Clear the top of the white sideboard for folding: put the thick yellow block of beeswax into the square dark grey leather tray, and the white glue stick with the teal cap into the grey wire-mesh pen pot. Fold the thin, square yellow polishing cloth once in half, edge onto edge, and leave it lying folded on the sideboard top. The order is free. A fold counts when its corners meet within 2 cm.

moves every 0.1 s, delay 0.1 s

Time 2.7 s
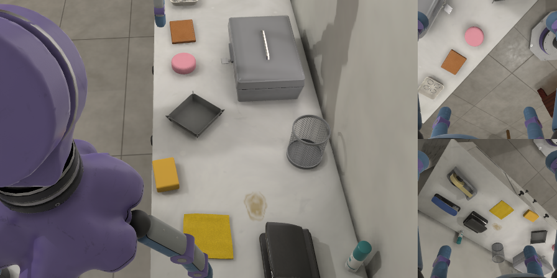C554 R470613291500600500502500600195t500390679i609500679m500609679r391500679 L476646460500600500498500400196t500610679i610500679m500390679r390500679

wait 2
R500501500
R501502501501499500500
R502503502
R502504502502499499500
R502506503502499499500
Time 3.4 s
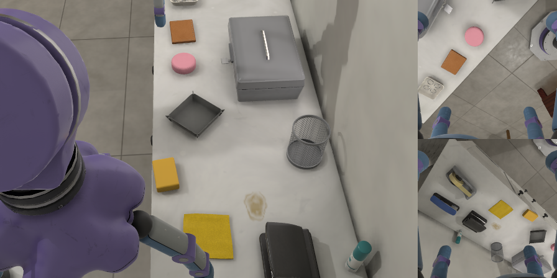C554 R471614291500600501501499600195t500390679i609500679m500609679r391500679 L476645460500600500498500400196t500610679i610500679m500390679r390500679

R503507503503498499500
R504508504503498498500
R504509505504497498500
R504511505504497498500
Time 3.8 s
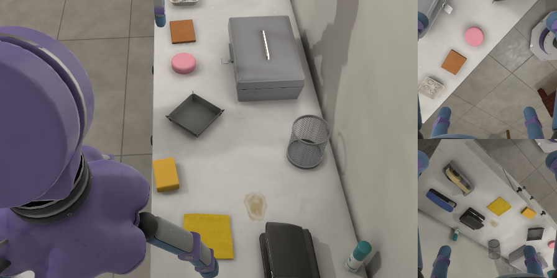C554 R472617293502600505499495600195t500390679i609500679m500609679r391500679 L476646460500600500498500400196t500610679i610500679m500390679r390500679

R506512506504497498500
R506513508505497497500
R506513509506497497500
R506514509507497497500
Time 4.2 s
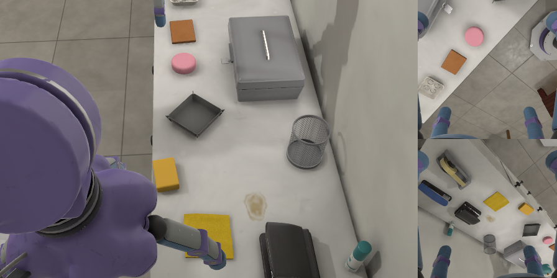C554 R475622295505599511494489599195t500390679i609500679m500609679r391500679 L476646460500600500498500400196t500610679i610500679m500390679r390500679

R507515510507497496500
R507515512507496496500
R507515513507496496500
R507516514508497495500
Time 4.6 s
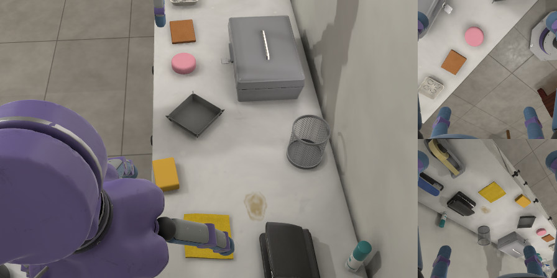C554 R477628300509597522488480597195t500390679i609500679m500609679r391500679 L476645460500600500498500400196t500610679i610500679m500390679r390500679

R508516514509497494500
R508516516509497494500
R508516518510497494500
R508516518510497494500
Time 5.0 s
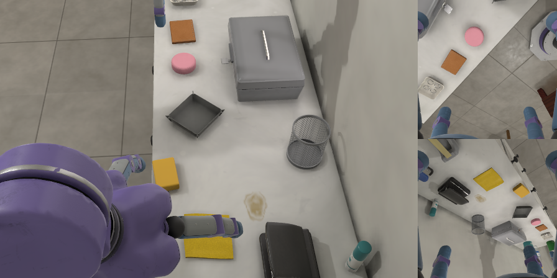C554 R481634307515593534481469593195t500390679i609500679m500609679r391500679 L476645460500600500498500400196t500610679i610500679m500390679r390500679

R509515518510498493500
R509514520511498493500
R509513521512499493500
R509513521512499492500
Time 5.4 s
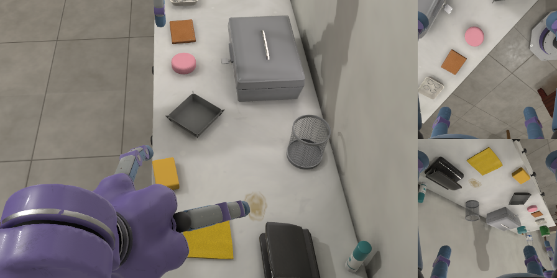C554 R485641315522585548474458587195t500390679i609500679m500609679r391500679 L476645460500600500498500400196t500610679i610500679m500390679r390500679

R509512522512500492500
R509510521512501492500
R509509521512501491500
R509508521512502491500
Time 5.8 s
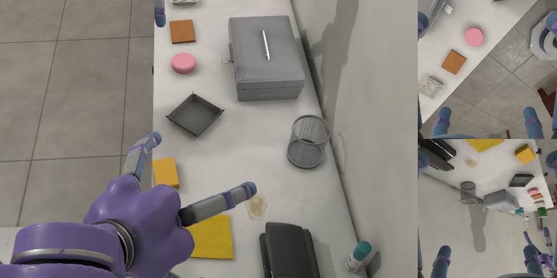C554 R488645325530573562468447578195t500390679i609500679m500609679r391500679 L476645460500600500498500400196t500610679i610500679m500390679r390500679

R509507521513503491500
R509505520513504491500
R509504519513505491500
R509503517513505491500
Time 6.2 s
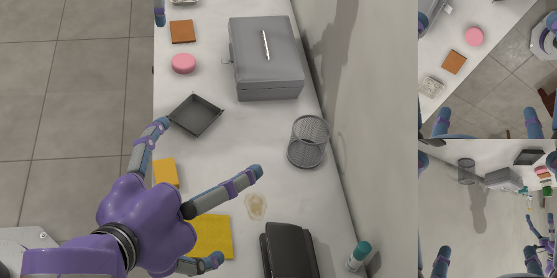C554 R493647334541556572463438569195t500390679i609500679m500609679r391500679 L476645460500600500498500400196t500610679i610500679m500390679r390500679

R509502515513506491500
R509502513513508491500
R508501512513509492500
R508500510512509492500
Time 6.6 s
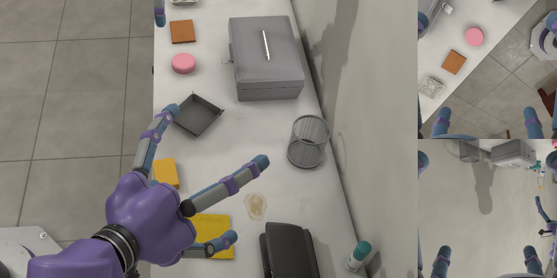C554 R497647341554535576460431560195t500390679i609500679m500609679r391500679 L476645460500600500498500400196t500610679i610500679m500390679r390500679

R507500507512510492500
R507500505512512493500
R506500502512513494500
R506500500512513494500
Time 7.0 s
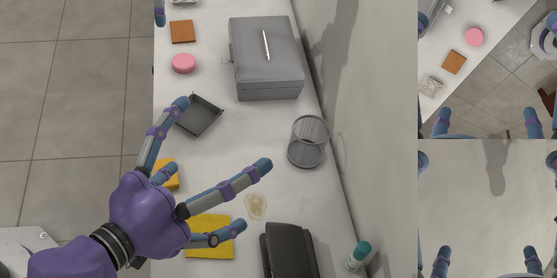C554 R501647344568515572460426554195t500390679i609500679m500609679r391500679 L476645460500600500498500400196t500610679i610500679m500390679r390500679

R505502497511514495500
R504504495511515495500
R502504493510515496500
R501506490510516497500
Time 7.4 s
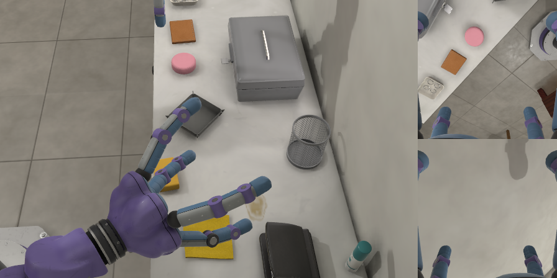C554 R504647342582498558464420549195t500390679i609500679m500609679r391500679 L476645460500600500498500400196t500610679i610500679m500390679r390500679

R500508488509517498500
R498510487509517499500
R496511486509517500500
R494513485508518501500
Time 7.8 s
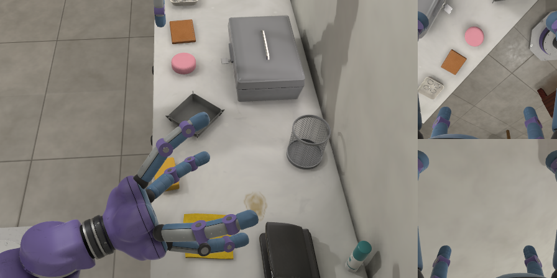C554 R504650336593489536473415545195t500390679i609500679m500609679r391500679 L476645460500600500498500400196t500610679i610500679m500390679r390500679

R492516485507518503500
R491518484507518504500
R489519484507518504500
R487521484507519505500
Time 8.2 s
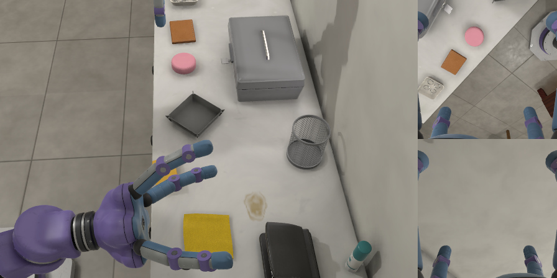C554 R501656329599490509487410541195t500390679i609500679m500609679r391500679 L476645460500600500498500400196t500610679i610500679m500390679r390500679

R485522484507519507500
R485524484508520509500
R486526484509520510500
R488526487510519511500
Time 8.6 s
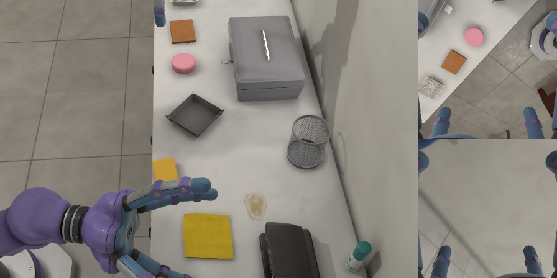C554 R495666321598500481506405532195t500390679i609500679m500609679r391500679 L476645460500600500498500400196t500610679i610500679m500390679r390500679

R492525492512517513500
R497524498513515514500
R501522503513512514500
R504519508513510514500
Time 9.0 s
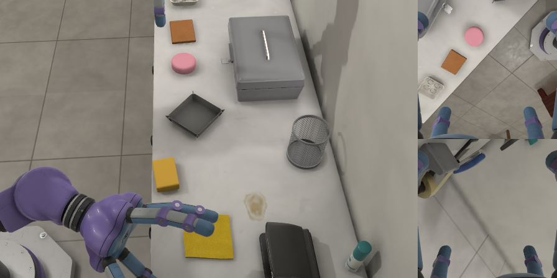C554 R490678316589522460529405511195t500390679i609500679m500609679r391500679 L476645460500600500498500400196t500610679i610500679m500390679r390500679

R506515512513507514500
R506512516512505513500
R506509519511503513500
R506507522511501513500
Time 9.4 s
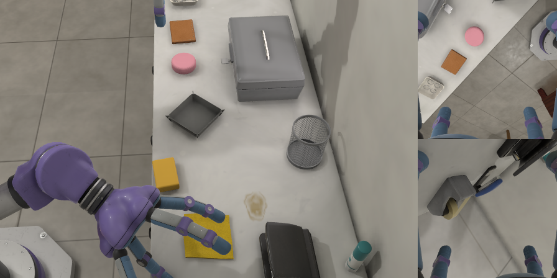C554 R492686321578546457547412490195t500390679i609500679m500610679r391500679 L476645460500600500498500400196t500610679i610500679m500390679r390500679

R506505523511500512500
R505503524510499512500
R504500526509498512500
R502498527508497512500
